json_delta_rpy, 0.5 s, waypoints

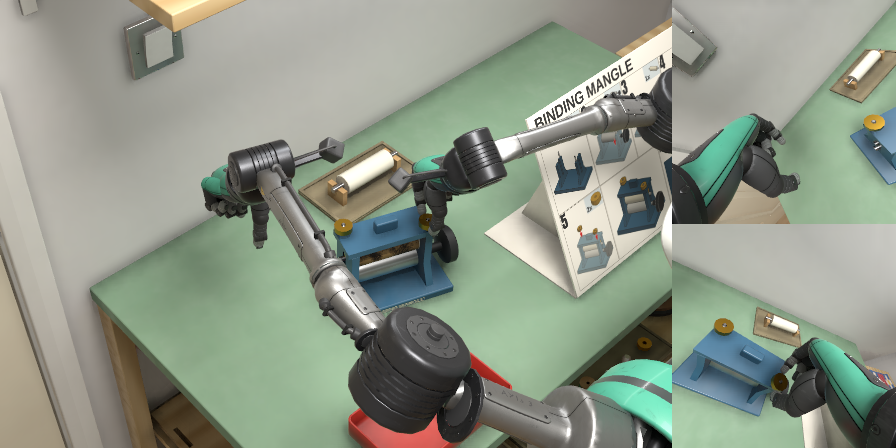R 563 39 957, -1 0 -100, 91 -42 -1, 18, tips 15 24 124, 15 69 126, 7 43 74, -10 40 66, -21 39 59. L 684 276 1012, 0 0 -100, -96 29 0, 32, tips 15 -15 124, 15 -79 125, 6 -44 74, -10 -40 66, -22 -39 60. Base. Camera -108 850 1967, 52 -49 -70, -68 -74 1

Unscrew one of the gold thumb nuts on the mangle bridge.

{"right": {"grip": 0.00, "thumb": {"thumb_x": 0.9, "thumb_y": 12.8, "thumb_z": -2.7}, "index": {"index_x": 2.3, "index_y": -16.4, "index_z": -3.5}, "middle": {"middle_x": 0.0, "middle_y": 0.1, "middle_z": -3.1}, "ring": {"ring_x": 0.0, "ring_y": 0.0, "ring_z": -3.2}, "little": {"little_x": 0.5, "little_y": 0.0, "little_z": -2.7}}, "left": {"thumb": {"thumb_x": 0.1, "thumb_y": -0.1, "thumb_z": 0.1}, "index": {"index_x": 0.0, "index_y": -0.1, "index_z": 0.0}, "middle": {"middle_x": -0.5, "middle_y": 0.2, "middle_z": 0.5}, "ring": {"ring_x": -0.2, "ring_y": -0.2, "ring_z": -0.4}, "little": {"little_x": 0.2, "little_y": 0.0, "little_z": 0.1}}, "base": {"forward": 0.1, "left": 0.0, "turn_left": 0.0}}
